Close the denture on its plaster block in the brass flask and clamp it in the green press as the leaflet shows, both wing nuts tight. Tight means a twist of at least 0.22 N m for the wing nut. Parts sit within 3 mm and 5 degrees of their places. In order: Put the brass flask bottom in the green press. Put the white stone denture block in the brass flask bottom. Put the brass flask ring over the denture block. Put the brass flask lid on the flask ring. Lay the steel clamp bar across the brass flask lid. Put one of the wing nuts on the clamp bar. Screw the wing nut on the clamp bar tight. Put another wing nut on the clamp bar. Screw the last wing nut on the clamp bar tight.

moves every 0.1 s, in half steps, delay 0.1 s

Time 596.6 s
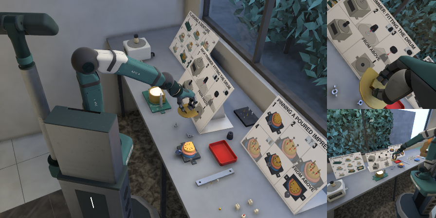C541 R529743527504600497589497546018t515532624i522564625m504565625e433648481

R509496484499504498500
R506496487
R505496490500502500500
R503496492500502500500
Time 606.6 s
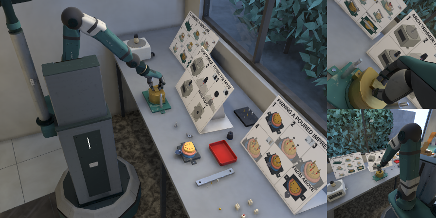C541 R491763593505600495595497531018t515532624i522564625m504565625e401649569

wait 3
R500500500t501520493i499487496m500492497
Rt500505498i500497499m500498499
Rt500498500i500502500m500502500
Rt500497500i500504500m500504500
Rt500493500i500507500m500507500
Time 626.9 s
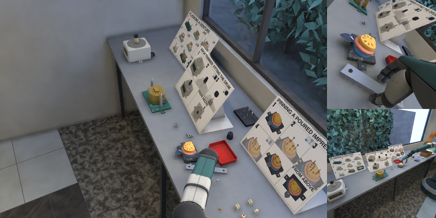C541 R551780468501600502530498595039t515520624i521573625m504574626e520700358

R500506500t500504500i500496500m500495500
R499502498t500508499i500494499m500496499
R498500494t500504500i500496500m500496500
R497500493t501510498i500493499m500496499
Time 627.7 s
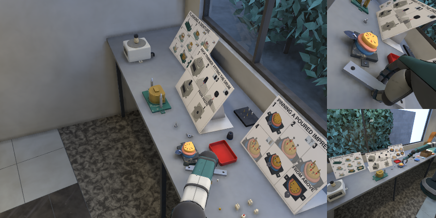C541 R550782465501600502530498595025t516528623i521567625m504570625e520698357

R500498489500502500500t499496501i500502500m500499500
R500500489t500499500i500500499
R501500491t500501500i500499500m500497500
Ri500499500
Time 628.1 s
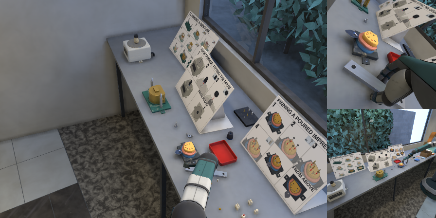C541 R550782463501600502530498595032t515523625i521570625m504571625e520696356

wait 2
Rm500497500
R500502500500498500500m500497499
R500502500499498498500
R502502499499496496500
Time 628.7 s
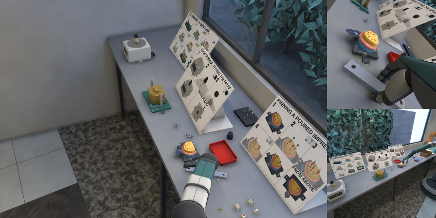C541 R550782463501600502530498595030t515524625i521569625m504569625e520696356

R502504499500496496500
R502504499500496496500t500500499
Rm500499500
R501502502499498498500
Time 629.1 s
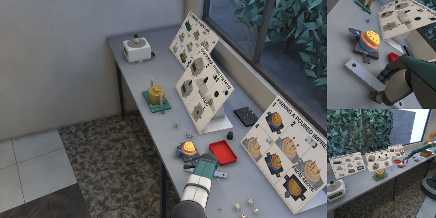C541 R551782463504600502527498596029t516524624i521569625m504568625e520696356

Rt499504500i500495500
Rm500501500
Ri500495500m500501500
Rt500504500i500500499
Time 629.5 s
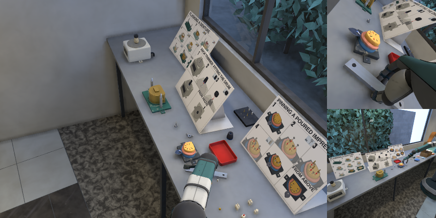C541 R551782463504600501526498597025t515527624i521566626m504569625e520696356

Rt500504500
Rt500499500i500499500
Rt501512497i500490498m500496499
Rt502524491i499481494m500491497
R500502500t504534486i499476491m500488496
R500502500t504533486m500490496
Ri499476491m500490496
R500502500
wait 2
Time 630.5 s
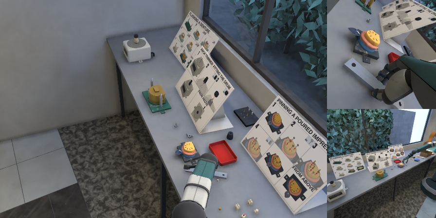C541 R551782463504600502526497596020t516530624i524564625m504566624e520696356

R498498501
R498494501
R500492500
R500488500
R500484500
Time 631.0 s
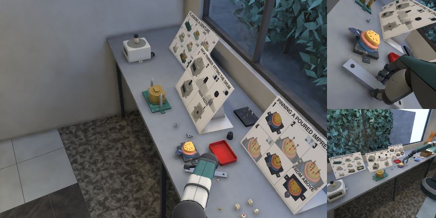C541 R551782463504600501526498597020t516530624i524564625m504566625e520696356

R498486501
R497488499
R497484499
hold
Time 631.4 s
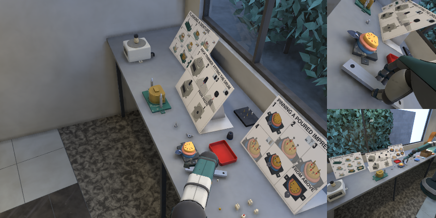C541 R551779463504600501526498597020t516530624i524564625m504566625e520695355

Rt504534485m501490496
hold
hold
R501480497
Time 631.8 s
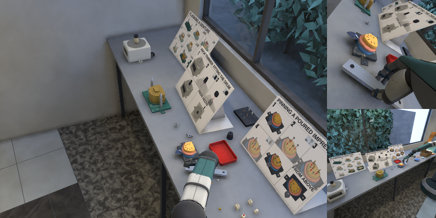C541 R551778463504600501526498597020t515530624i525564625m505567625e520694355

R501462497
R500444496
R498436494
R498432494t506534485i495476490
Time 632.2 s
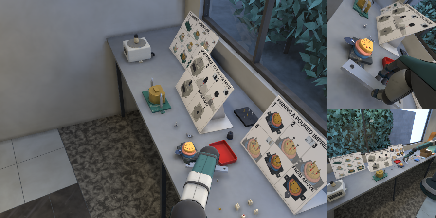C541 R551770462504600502526497597020t515530624i525563625m505567625e519691353

R496432491
R491434486
R487436482i501476490m500492497
R483442477500498500500
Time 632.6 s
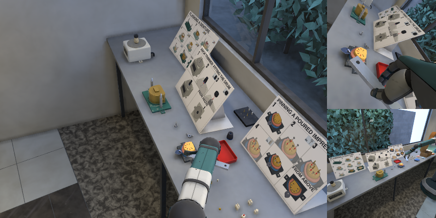C541 R549756460504600502526497597019t518530624i517565625m505564624e518684349

R479446472
R479456474t501534485m500494498
R483466478
R489482489
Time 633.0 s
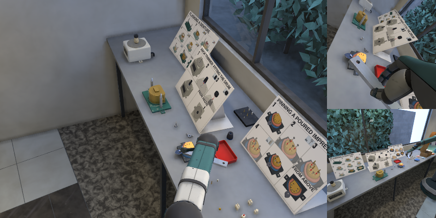C541 R545746454504600502525497597019t518530624i518565625m504564624e515675343

hold
hold
hold
Rt501533484
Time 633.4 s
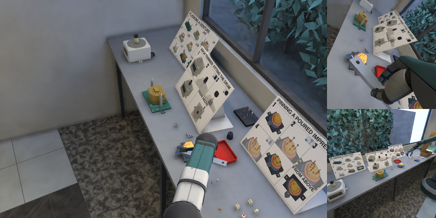C541 R544745454504600502525497597019t517530624i518565625m504564624e514674341

B503500500
B508500500
B514500500
R500498500t502533486m500492497 B520500500
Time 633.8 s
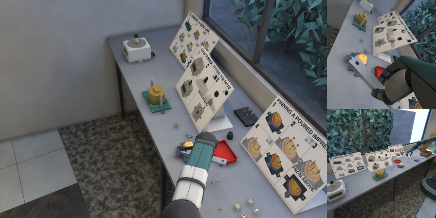C541 R544745456504600502525497597020t516531624i518565625m504565624e514674343

B525500500
B531500500
B536500500
B541500499
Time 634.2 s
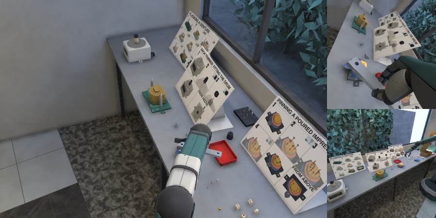C541 R539745467504600502525497597020t515530624i518565625m504565624e510674353

B546500499
B551500499
B554500500
B558500500
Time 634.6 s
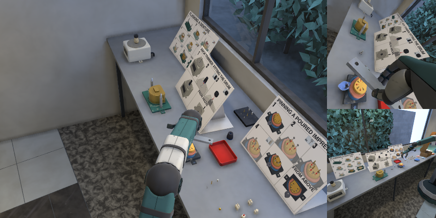C541 R532745486504600502525497597020t515530624i518565625m504565624e503674371

Rt502533485 B562500500
B565500499
B567500499
B569500499
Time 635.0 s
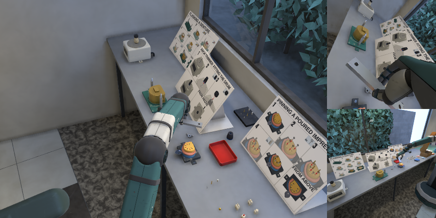C541 R523745512504600502525497597020t514530624i518565625m504566625e493674396

B571500499
B573500499
B573500500
B573500500
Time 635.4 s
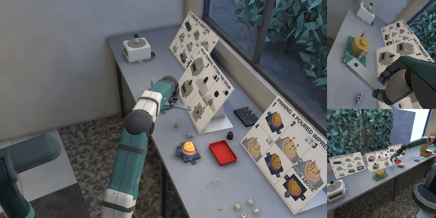C541 R512745541504600502525497597020t513530624i518565625m504566625e482674425

B573500499
B573500499
B571500499
B570500500
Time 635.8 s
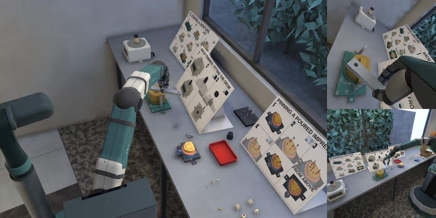C541 R501745571504600502526498597020t513531624i518565625m504566625e471674455

B568500500
B566500499
B563500499
B560500499
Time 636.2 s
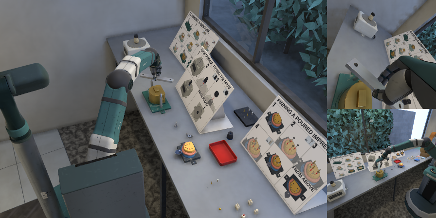C541 R491745598504600502526497597020t513531624i518565625m504566625e460674483

B556500500
B551500500
B547500500
B542500499
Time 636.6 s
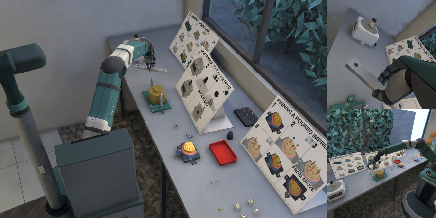C541 R482745621504600502526498597020t513531624i518565625m504566625e452674506

B538500499
B532500500
B527500500
B521500500
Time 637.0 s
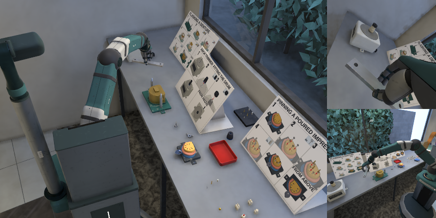C541 R477745635504600502526498597020t513531624i518565625m504566625e446674522

B516500500
B510500500
hold
hold
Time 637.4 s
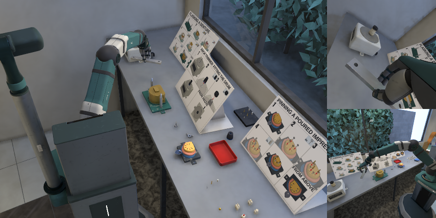C541 R475745641504600502526498597020t513531624i518565625m504566625e443674529

hold
hold
hold
hold
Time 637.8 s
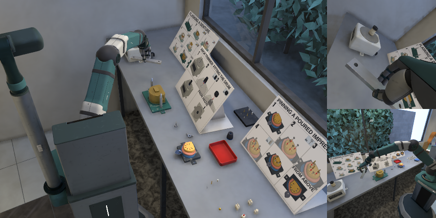C541 R475745641504600502526497597020t513531624i518565625m504566625e443674529

R499496498500500500500
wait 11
Rt505532486i502475490
hold
hold
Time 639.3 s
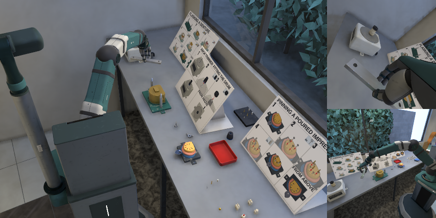C541 R475745641504600502526498597020t513530624i523564625m504567625e443674529

R500500500i496480492m500489496
R500514500
R502532499
R504552499
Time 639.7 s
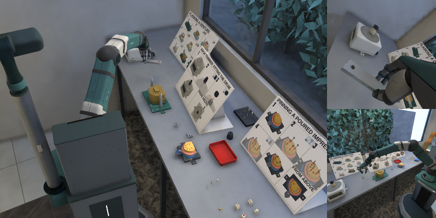C541 R475748641504600502526498597020t513530624i524564625m504568625e443674529

R504564499t507532486i497478491
R501570497
R499568498
R501568497
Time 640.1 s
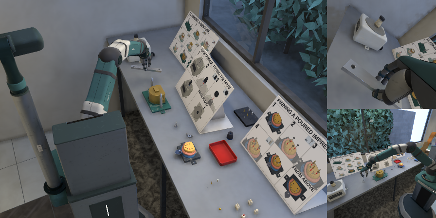C541 R475762640504600501526498596020t514530624i524563625m504567625e445677532

R504564499
R503556497
R501542497
R501524497t507533486
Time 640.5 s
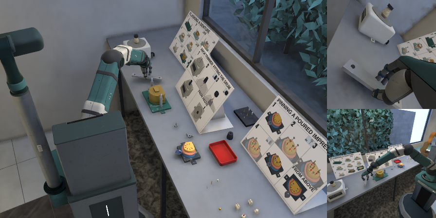C541 R476776640504600501526498596020t514530624i524563625m504567625e446683536

R501514497
R500506500
R500506500
R500506500
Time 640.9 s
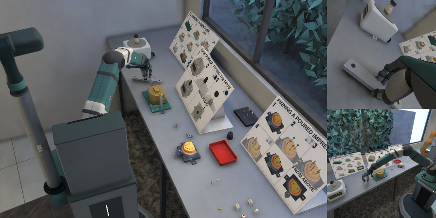C541 R476780640504600502526497596020t515530624i524563625m504567625e447685537

R501506497500500500500
hold
R500500500
hold
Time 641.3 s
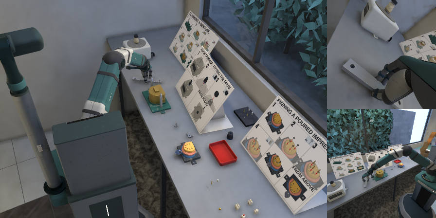C541 R476781640504600501526498596020t515530624i524563625m504566625e447685538

Rt507534485
Rt506531487i496479492m500491497
Rt506527490i496482493m500493498
Rt505524491i496483494m500494498
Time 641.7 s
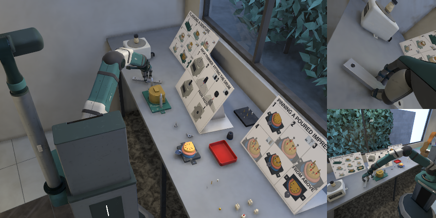C541 R476782640504600501526498596020t517530624i523564626m504566625e447685538

Rt504522492i497485494m500496498
Rt502520493i499485495m500497499
Rt501519494i500485495
Rt500517495m500498500
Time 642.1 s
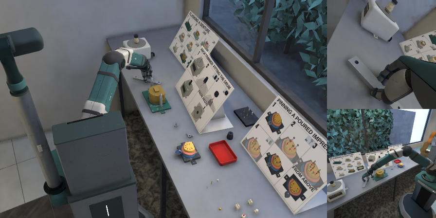C541 R476782640504600501526498596020t519530624i521565626m504565624e447686538

Ri499485495
Rt500517495i498486495
hold
hold
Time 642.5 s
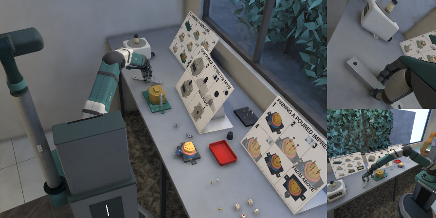C541 R476782640504600501526498596021t517529624i521565626m503566625e447685538

R500498500t501508498i500493499m500499500
Rt501500500i501500500m500501500
R497498499t501498500i501502500m500502500
R497500499t500497500i500504500m500504500
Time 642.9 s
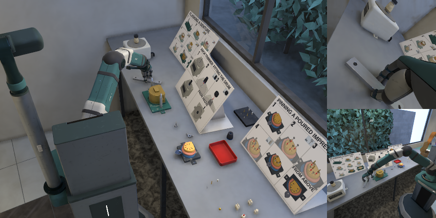C541 R476781640504600502526497596023t517528625i521566626m503567625e447686538

hold
Rm500501500
R500500500t499499500
hold
Rt499499500i500500499m501499500
Rt499499500m501500500
R500500500500502500500
R500500500499504503500t499500500
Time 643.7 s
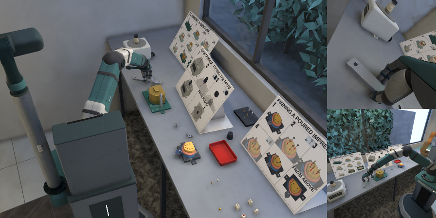C541 R476781640504600502526497596029t516525624i521569625m504569625e447686538

R500500500498506505500
R502500499498506505500
R502500499500504504500
hold
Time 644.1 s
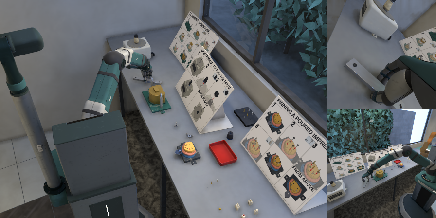C541 R476782640501600500530499595029t515525624i521569625m504569625e447686538

hold
R500500500500500500500
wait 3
R500498500
Rt500505500i500496500m500495500
hold
Rt500505500m500495500
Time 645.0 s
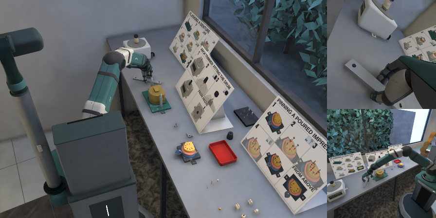C541 R476781640500600500531500595028t515526625i521569625m504568625e447686538

Rt500501500i500501500m500499500
Rt500507498i500497499m500498499
Rt501513496i499493498m500495498
Rt501517494i499490497m500493497
Rt501516495
R500498500i500490498
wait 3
Rt501512497i500493498m500495499
Rt500504499i500498499m500498499
Rt500499500i500501500m500501500
Rt500497500i500503500m500503500
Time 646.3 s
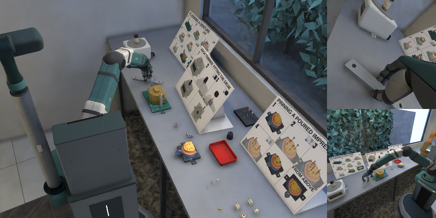C541 R476781640500600500531500595024t515528624i521567625m504567625e447686538

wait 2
R500502500t500499500
R500506500t500499500
R500508500
R500506500t500499500
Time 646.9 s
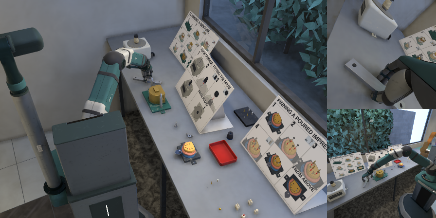C541 R476782640500600500531500595028t515526624i521569625m504569625e447686538

R502506499
Rt500499500
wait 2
Rt500503500i500496500m500495500
hold
Rt500504500i500496500m500495500
